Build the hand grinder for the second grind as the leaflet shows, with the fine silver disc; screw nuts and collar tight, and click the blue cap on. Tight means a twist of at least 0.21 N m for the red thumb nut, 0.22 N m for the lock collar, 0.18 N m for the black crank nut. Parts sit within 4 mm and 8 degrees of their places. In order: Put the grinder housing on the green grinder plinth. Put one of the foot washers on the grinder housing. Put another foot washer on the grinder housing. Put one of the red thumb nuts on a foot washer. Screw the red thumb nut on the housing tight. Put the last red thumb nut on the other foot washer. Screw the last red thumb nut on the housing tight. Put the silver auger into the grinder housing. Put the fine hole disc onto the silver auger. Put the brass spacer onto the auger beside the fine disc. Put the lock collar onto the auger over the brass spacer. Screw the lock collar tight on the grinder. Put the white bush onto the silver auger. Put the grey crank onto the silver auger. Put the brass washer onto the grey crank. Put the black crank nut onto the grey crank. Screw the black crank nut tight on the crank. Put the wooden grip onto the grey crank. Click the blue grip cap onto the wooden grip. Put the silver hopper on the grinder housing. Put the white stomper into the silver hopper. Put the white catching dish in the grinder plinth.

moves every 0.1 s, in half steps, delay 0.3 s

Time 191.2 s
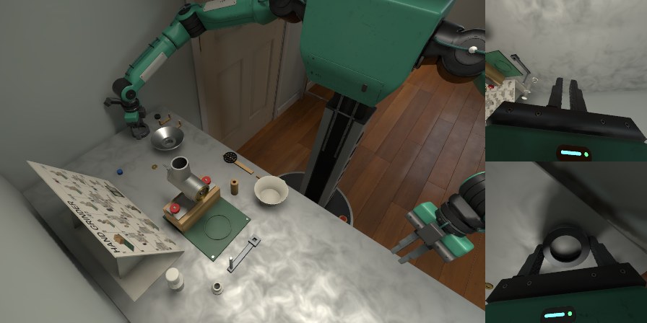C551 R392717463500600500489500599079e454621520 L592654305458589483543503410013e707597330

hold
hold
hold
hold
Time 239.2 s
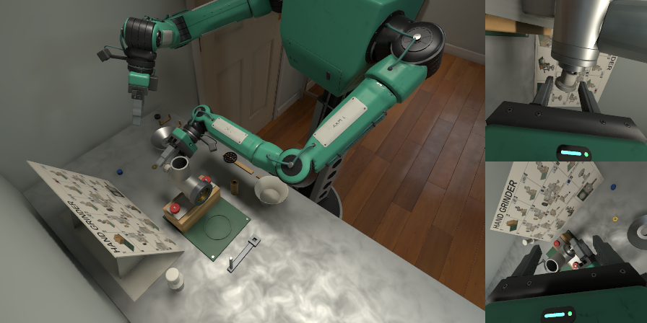C551 R430634393481589458476537590093e442623500 L439679383441534426479406474044e543650365

L502498500502500500490
L504498500502500500490
hold
hold
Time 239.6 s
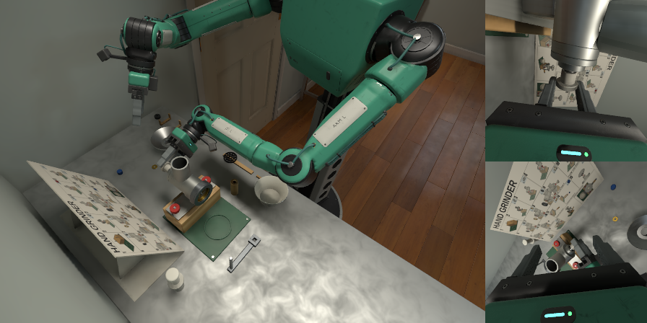C551 R430634393481589458476537590093e442623501 L439679383442534427478406473035e543650365

hold
hold
hold
hold
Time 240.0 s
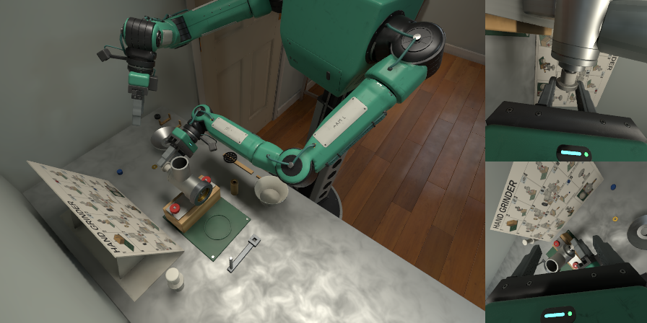C551 R430634393481589458476537590093e442623501 L439679383441535427478406473035e543650365

L504498496
hold
L504498496
hold
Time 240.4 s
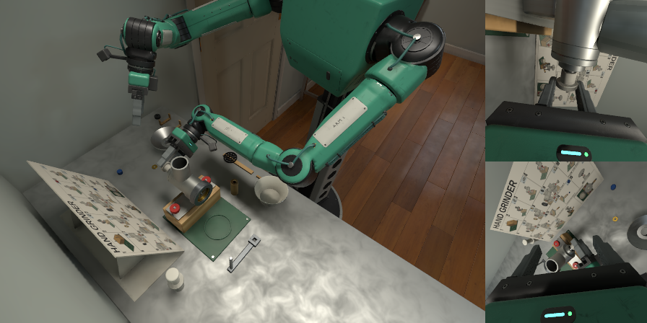C551 R430634393481589458476537590093e442623501 L439679383441535427478406473035e543650365

hold
hold
L502496498
L507496495
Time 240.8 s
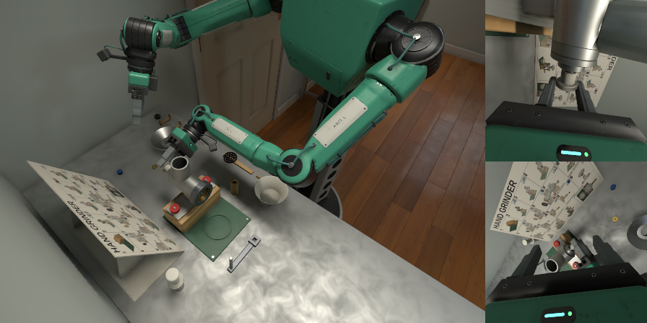C551 R430634393481589458476537590093e442623501 L439679383441535427478406473035e543650365

L509496491
L511498489
L513498489
L513500489
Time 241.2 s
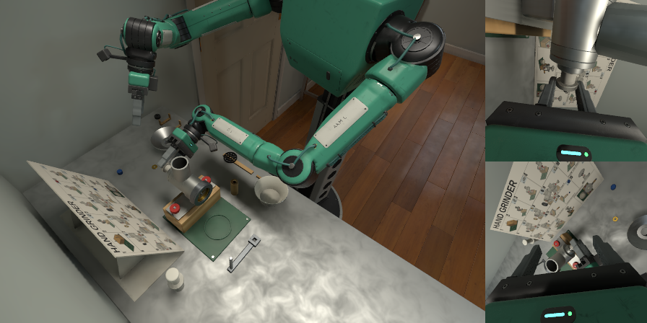C551 R430634393481589458476537590093e442623500 L440678382442535427478406473035e544650363

L511500491
L509500493
hold
hold
